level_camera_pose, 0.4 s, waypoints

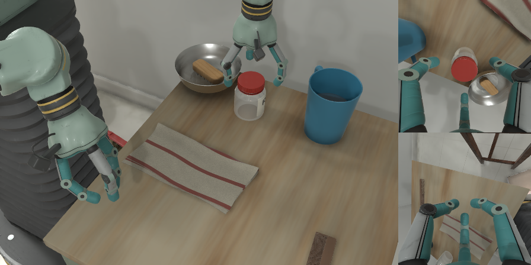R -168 600 425, 32 88 -36, -60 48 63, 26, tips 0 -21 147, 19 11 147, -18 11 146. L 102 633 762, 0 100 0, -87 0 -49, 104, tips 0 60 147, 52 -30 146, -52 -30 147. Camera 759, -2 74 68, 100 2 0
R458650356532588464440548563026t500500500i500500500m500500500 L525658440500600500413500451104t500500500i500500500m500500500

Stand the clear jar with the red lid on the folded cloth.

R458650356532588464440548564026i501500500 L525663441500600500413500451095t500497500i496502500m503502500
